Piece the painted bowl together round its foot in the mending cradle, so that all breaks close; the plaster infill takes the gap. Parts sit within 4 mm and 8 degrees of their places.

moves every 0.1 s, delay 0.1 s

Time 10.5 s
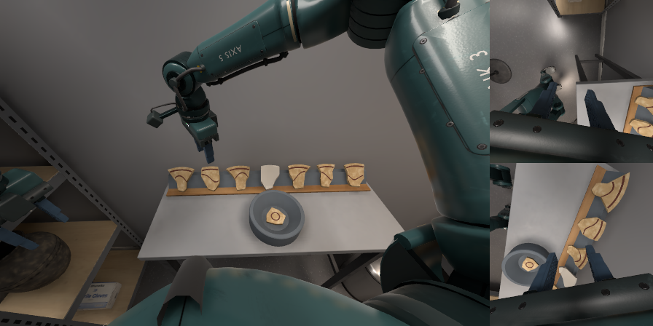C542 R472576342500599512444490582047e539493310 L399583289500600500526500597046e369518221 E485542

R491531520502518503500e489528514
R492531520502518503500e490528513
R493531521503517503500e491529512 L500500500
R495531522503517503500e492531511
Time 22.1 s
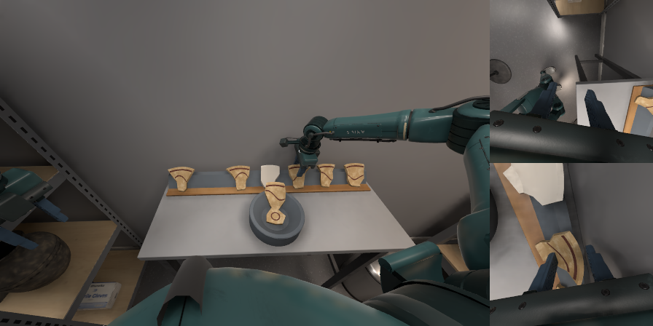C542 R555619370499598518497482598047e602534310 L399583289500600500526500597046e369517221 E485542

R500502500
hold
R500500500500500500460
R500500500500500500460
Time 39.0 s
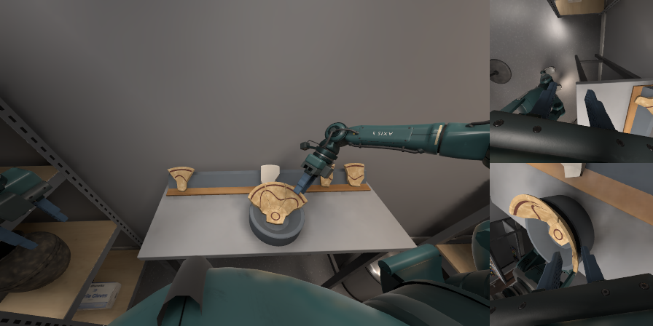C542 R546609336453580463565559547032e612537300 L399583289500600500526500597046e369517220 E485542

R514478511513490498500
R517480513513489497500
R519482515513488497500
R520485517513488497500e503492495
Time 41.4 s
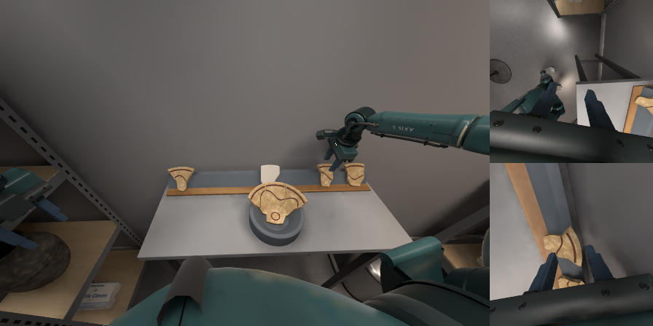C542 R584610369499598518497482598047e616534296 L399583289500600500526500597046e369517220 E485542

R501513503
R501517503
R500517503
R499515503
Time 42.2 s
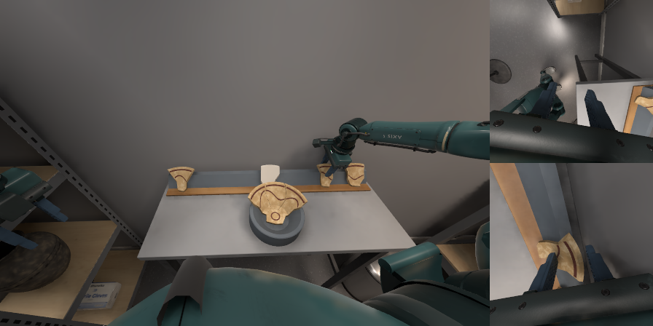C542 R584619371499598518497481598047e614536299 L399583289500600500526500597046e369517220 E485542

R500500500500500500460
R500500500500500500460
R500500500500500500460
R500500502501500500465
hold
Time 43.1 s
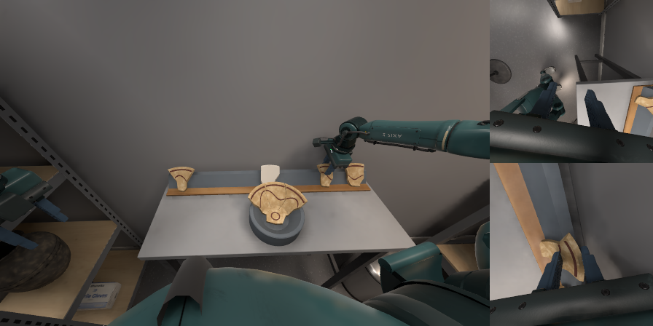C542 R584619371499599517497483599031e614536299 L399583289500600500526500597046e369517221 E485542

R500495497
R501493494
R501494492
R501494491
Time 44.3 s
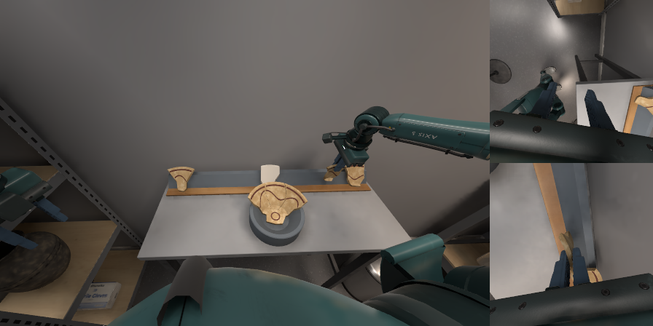C542 R584604358501598518492482598007e622536286 L399583289500600500526500597046e369517220 E485542

R486472483498485490500
R479475482497484490500e495489507
R475479483496484490500
R472483483496484490500
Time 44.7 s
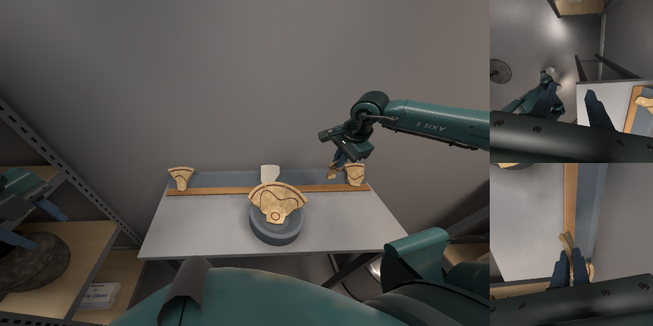C542 R577593351511598517468487594007e622533286 L399583289500600500526500597046e369517221 E485542

R470487483496484490500
R468489483495484491500
R467491484494485491500
R466494484494485491500e473482527
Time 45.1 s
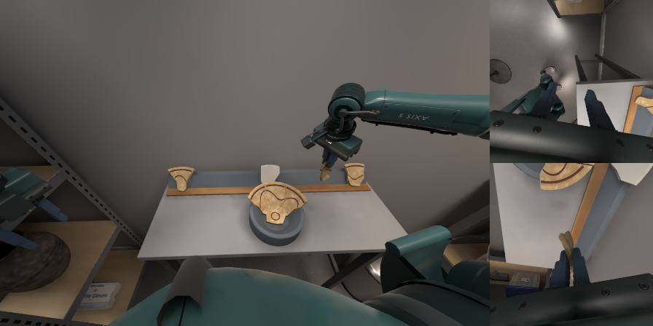C542 R564587343521597514445500584007e616527294 L399583289500600500526500597046e369517221 E485542

R466497485494485491500e470482527
R465498485494484491500e466483527
R465499486493485491500
R465500486492485491500
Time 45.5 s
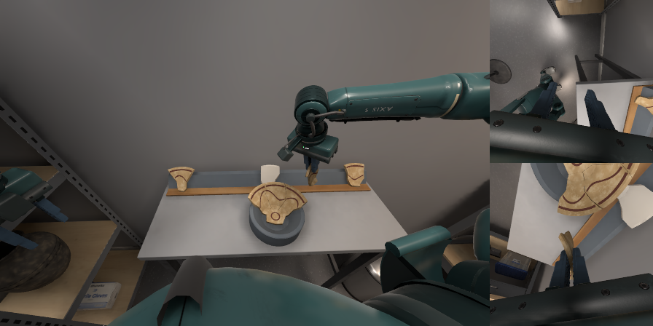C542 R549585337532594512428516568007e603520306 L399583289500600500526500597046e369517221 E485542

R465502486492485492500
R465503486492485492500
R465504487492486492500
R465506487491486492500
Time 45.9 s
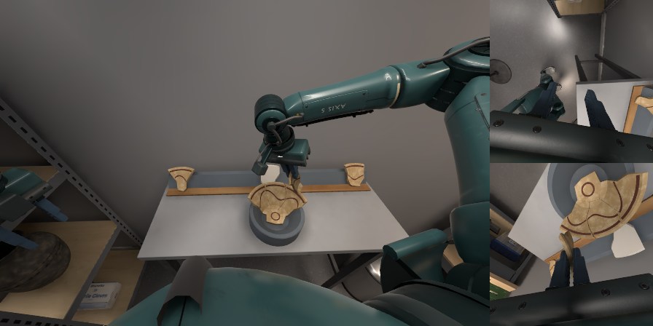C542 R534586331542590509418533547007e585516317 L399583289500600500526500597046e369517221 E485542

R466508488490486492500e452501513
R467510488490486492500
R467512488490486492500
R468516488490486493500e452509505
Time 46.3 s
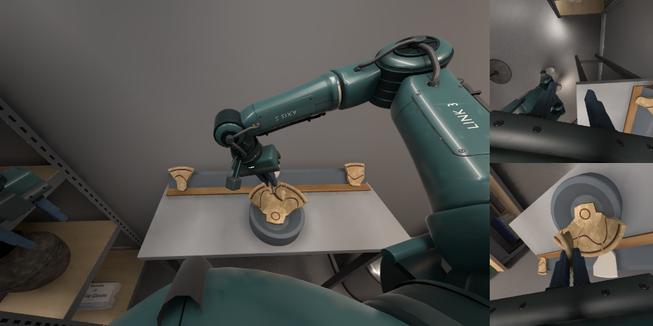C542 R519590326552585506416549523007e564517323 L399583289500600500526500597046e369517220 E485542

R470519489489487493500e454506501
R476521492490488494500e459509499
R482522494492490495500
R490519497495494497500
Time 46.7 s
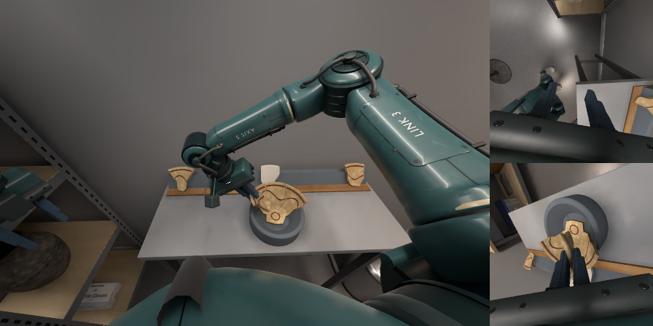C542 R507599322560580504420560499007e544521324 L399583289500600500526500597046e369517221 E485542

R496514499
R499508499
hold
hold
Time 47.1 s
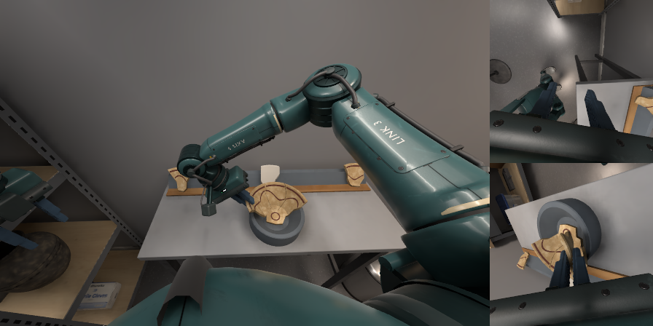C542 R506604321561579503421561494007e538526324 L399583289500600500526500597046e369517220 E485542

hold
R500503500499500500500
R500508501
R500513501499501499500
R500515500
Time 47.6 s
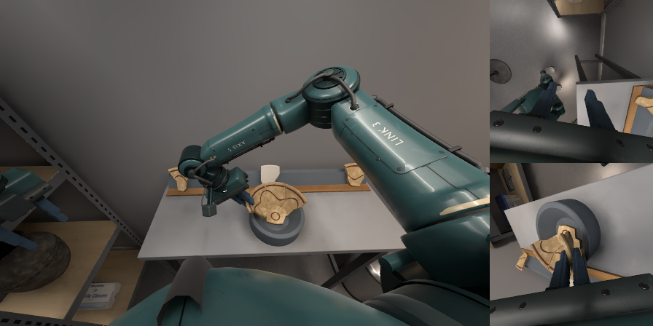C542 R506605321561579503421561494007e538527324 L399583289500600500526500597046e369517221 E485542

R500515500
R500514500
R501512501
R501509501
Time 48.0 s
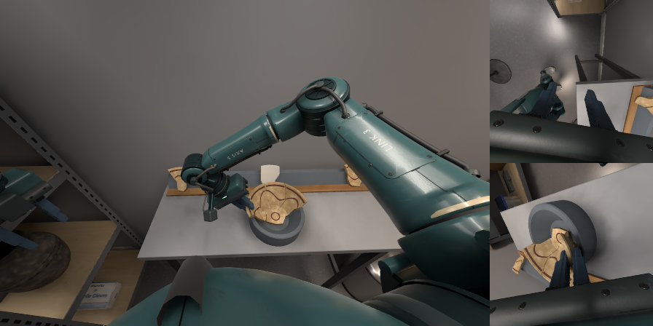C542 R506612321561579502421561494007e537532324 L399583289500600500526500597046e369517220 E485542

R502506502
R502505502
hold
hold
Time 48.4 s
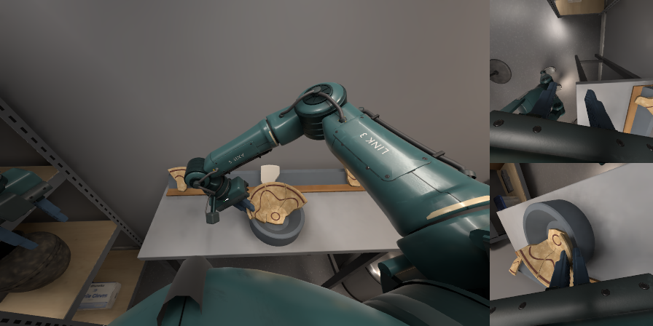C542 R506615322561579502421561494007e537534325 L399583289500600500526500597046e369517220 E485542

hold
R500500500499500500525
hold
hold
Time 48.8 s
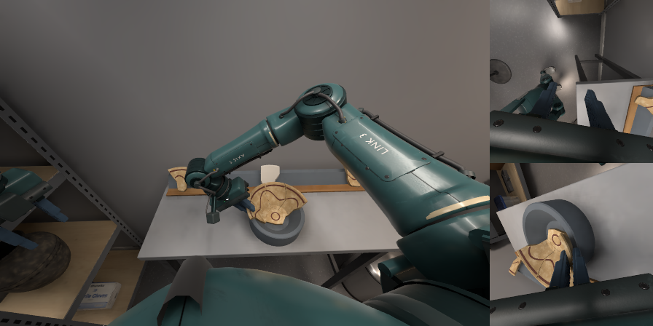C542 R507615322561579501421561494007e537534325 L399583289500600500526500597046e369517221 E485542

hold
hold
hold
hold
hold
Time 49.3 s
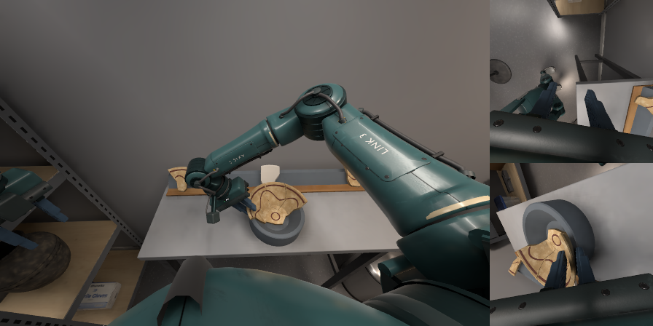C542 R507615322561579501421561494021e537534325 L399583289500600500526500597046e369517220 E485542

hold
hold
R498496500
R496489500
R494483500502502501500
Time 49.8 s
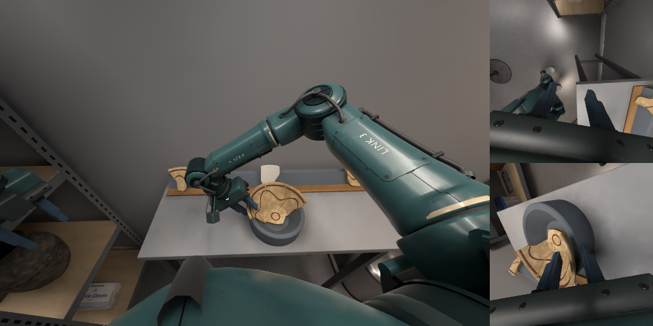C542 R506615322561579501421561494032e537534325 L399583289500600500526500597046e369517220 E485542

R492481500504504503500
R491480502507507505515
R491480503509510507500
R489481505510512509500
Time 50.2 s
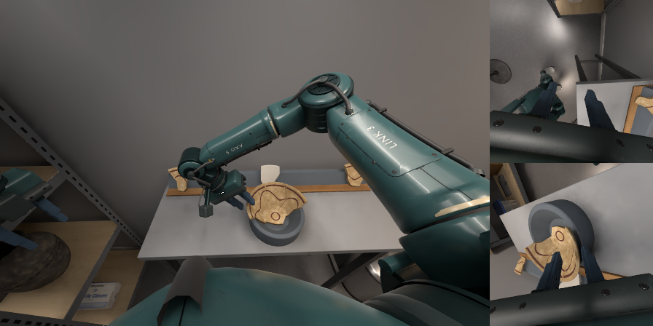C542 R503607322558581502419558502034e538529324 L399583289500600500526500597046e369517221 E485542

R489481507510513509500
R488482508510513509500
R487483510509513509500e505485497
R486485513509514509500
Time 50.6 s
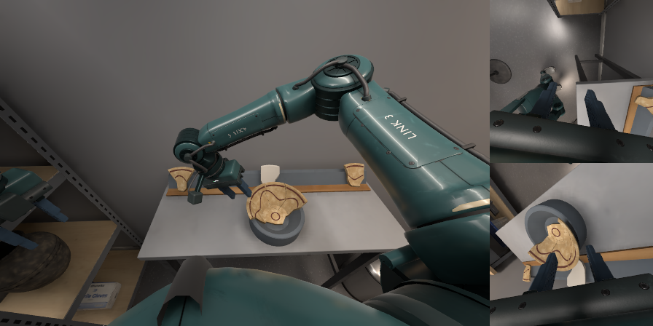C542 R498599325548588505415545526047e541522324 L399583289500600500526500597046e369517221 E485542

R486486515508514509500
R486488516508513510500
R487490517508514510500
R486492518507514510500
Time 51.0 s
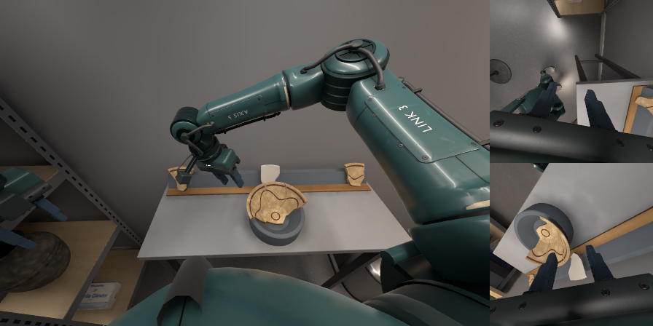C542 R492592331536593508417528549047e543518323 L399583289500600500526500597046e369517220 E485542

R486495519506514509500
R487498520506514509500
R487501521505514510500
R488503522505514511500
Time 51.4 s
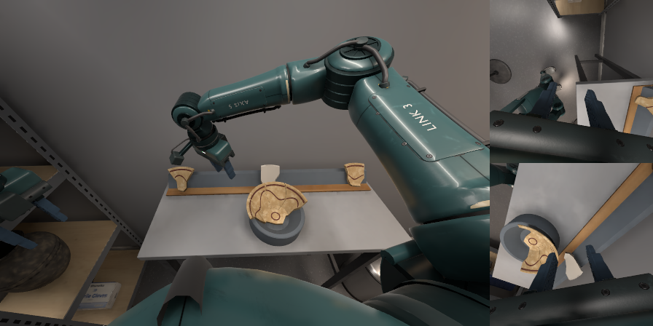C542 R486590339525596511427511568047e544517323 L399583289500600500526500597046e369517220 E485542

R489505521505515511500
R490508520504515510500
R491511520504514510500
R491513519503514511500
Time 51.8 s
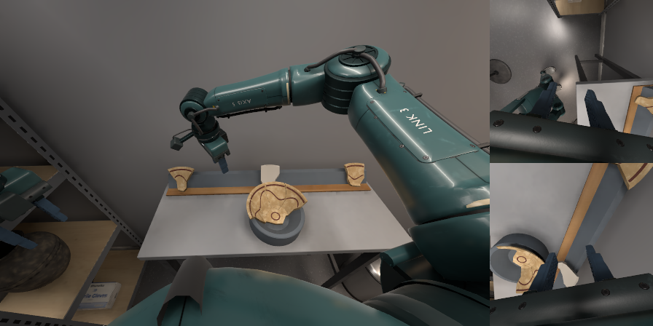C542 R481592349513598513444496583047e545520324 L399583289500600500526500597046e369517220 E485542

R493514518503515511500
R494514516502514510500
R496514513501512509500
R497512511501509507500
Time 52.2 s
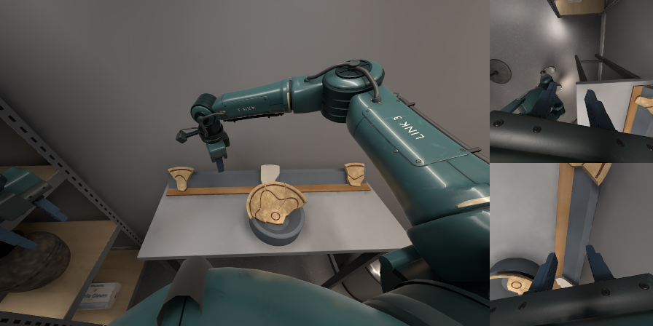C542 R478598357500599516465485592047e546525325 L399583289500600500526500597046e369517220 E485542

R498510508501505504500
R499507505501502502500
hold
R500501501500500500500
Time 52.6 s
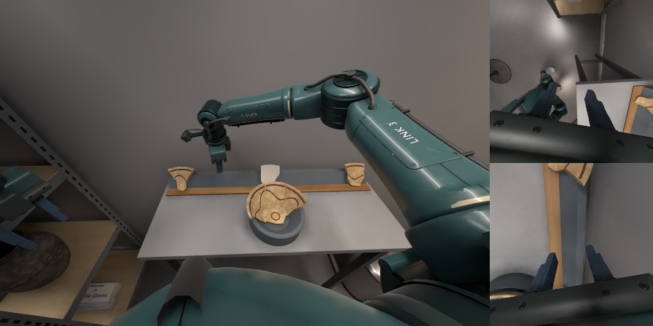C542 R477602360495598517475482595047e547529326 L399583289500600500526500597046e369517220 E485542

R500500500
hold
B499498495
B494492481
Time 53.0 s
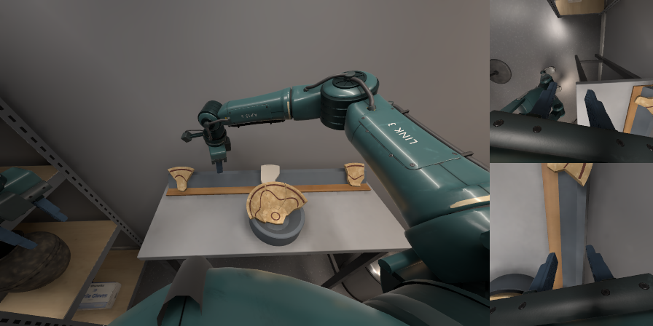C542 R477603360495598517475482595047e547529326 L399583289500600500526500597046e369517220 E485542

B488485463
B484479449
B482477443
B482478445
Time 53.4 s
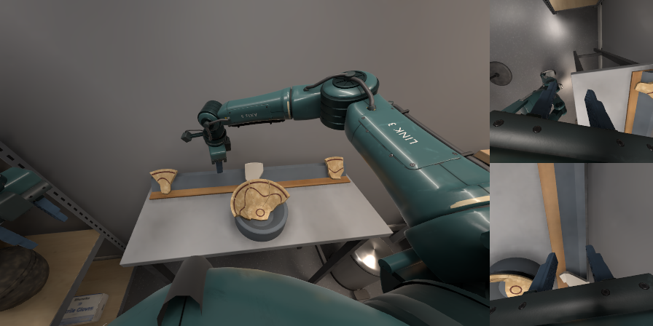C542 R477603360495598517475482595047e547529326 L399583289500600500526500597046e369517221 E485542

B486482455
B492489473
hold
hold
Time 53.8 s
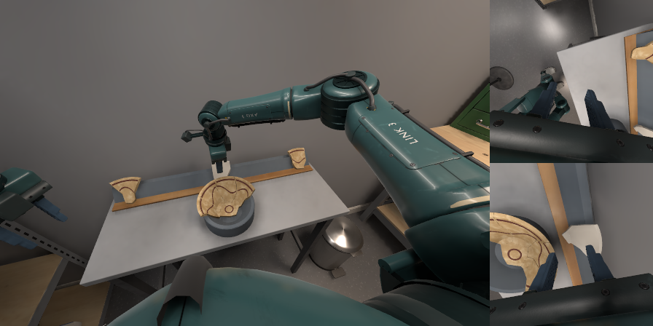C542 R476602360494598517475482595047e547529326 L398582289500600500526500597046e368517221 E485542

hold
hold
hold
hold
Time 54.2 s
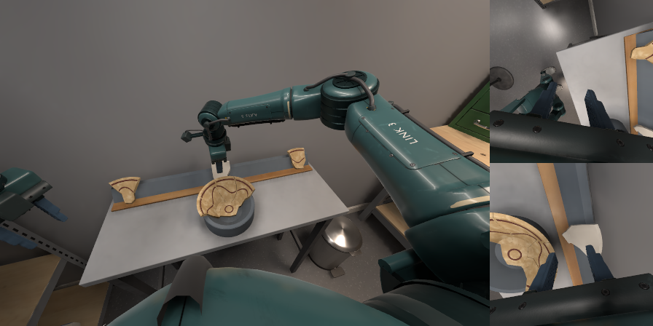C542 R477603360495598517475482595047e547529326 L399583289500600500526500597046e369517220 E485542

hold
R499503506
R499506513
R497512521
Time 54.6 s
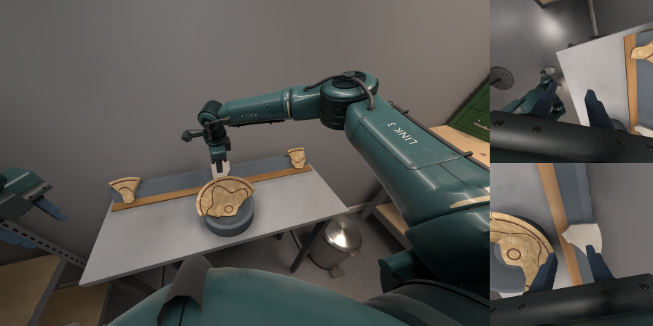C542 R477603361495598517475482595047e547529326 L399583289500600500526500597046e369517221 E485542

R496517526
R496521525
R497522520
R498521512501500500500
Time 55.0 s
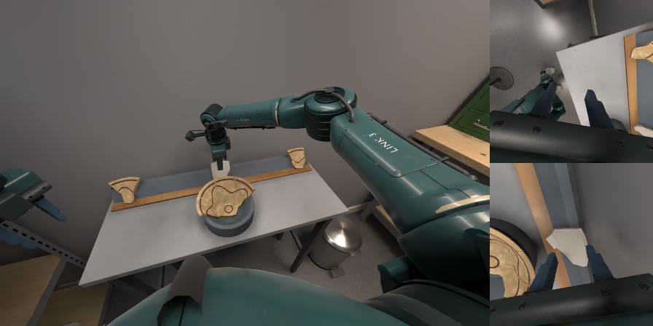C542 R475610372495598517475482595047e540536326 L399583289500600500526500597046e369517220 E485542

R498519506
R499515503
R500511502
R500505502
